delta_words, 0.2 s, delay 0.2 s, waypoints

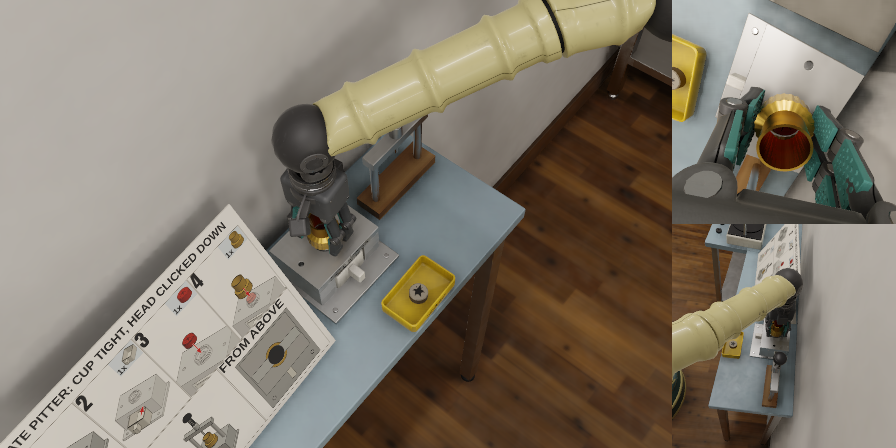R -106 1016 585, 0 100 0, -84 0 55, 50. Camera 1118, -7 86 50, 100 9 0

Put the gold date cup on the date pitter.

R right 2 near 1 cw 17 close 6
